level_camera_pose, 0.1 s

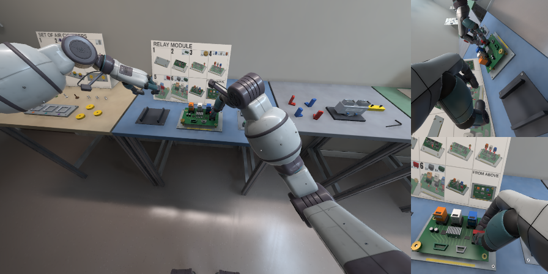R 38 424 501, -43 90 8, 27 4 96, 0, tips 21 48 152, 24 71 154, 9 56 79. L -262 358 562, 8 87 49, -100 6 5, 17, tips 25 -32 133, 25 -85 135, 9 -54 92. Base. Camera 493, 0 77 64, 100 0 0
R509606375457590508527504596000t500500500i500500500m500500500 L434590390508587549400506505017t500500500i500500500m500500500 B500500500

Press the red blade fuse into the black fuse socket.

R509610375458590507527505596000t505527489i505474488m500500499 L434590391508587549400506505017
